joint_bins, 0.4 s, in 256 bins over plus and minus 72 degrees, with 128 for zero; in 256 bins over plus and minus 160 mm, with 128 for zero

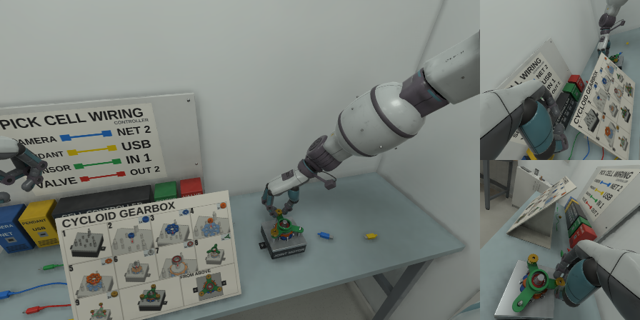R joints -42 129 6 101 6 24 76, 591 -405 962, -1 0 -100, 50 87 -1, 13, tips 18 42 152, 34 75 154, 9 76 154. L joints 109 63 -90 111 98 -59 -2, 642 217 1229, 0 0 -100, -65 76 0, 8, tips 24 -38 133, 26 -79 136, 9 -54 93. Torso joints 554. Base. Camera 128 -39 1553, 75 -35 -56, -42 -91 0

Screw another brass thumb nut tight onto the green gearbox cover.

131 127 126 133 134 115 134 0 129 128 128 128 128 128 128 128 128 128 128 128 128 128 128 128 18 128 128 128 128 128 128 128 128 128 128 128 128 128
